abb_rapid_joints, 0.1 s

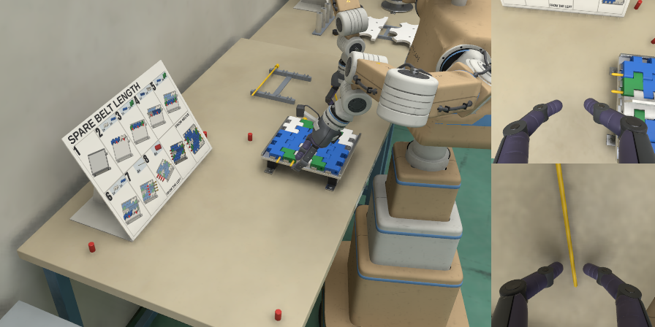R joints 101 11 -115 128 -67 -5 24, 258 -144 885, 0 -2 -100, -100 3 0, 25, tips 0 -21 146, 0 21 147. L joints 122 53 -118 140 -68 -19 -104, 387 290 1003, 49 -7 -87, -13 -99 0, 28, tips 0 22 146, 0 -22 146. Torso joints 521. Base. Camera 384 1375 1830, 10 -78 -61, -99 -12 0
T_ROB_R: MoveAbsJ [101.0,11.5,-114.5,127.5,-66.9,-5.0,24.4], vmax, fine, tool0;
T_ROB_R: g_MoveTo 25.5;
T_ROB_R: Set_thumb [0.0,-21.3,145.9];
T_ROB_R: Set_index [0.0,20.8,146.7];
T_ROB_L: MoveAbsJ [122.1,53.0,-117.8,140.2,-67.5,-19.1,-104.3], vmax, fine, tool0;
T_ROB_L: g_MoveTo 27.5;
T_ROB_L: Set_thumb [0.0,22.4,146.2];
T_ROB_L: Set_index [0.0,-21.8,146.2];
Set_torso [521.3];
Set_base [0.0,0.0,0.0];

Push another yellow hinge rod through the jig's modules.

T_ROB_R: MoveAbsJ [103.3,18.7,-114.9,131.5,-67.0,-4.3,17.9], vmax, fine, tool0;
T_ROB_R: Set_thumb [0.0,-21.1,146.4];
T_ROB_R: Set_index [0.0,20.6,146.9];
T_ROB_L: MoveAbsJ [122.1,52.9,-117.7,140.2,-67.5,-19.1,-104.2], vmax, fine, tool0;
T_ROB_L: g_MoveTo 27.7;
T_ROB_L: Set_thumb [0.0,22.7,145.7];
T_ROB_L: Set_index [0.0,-22.1,146.3];
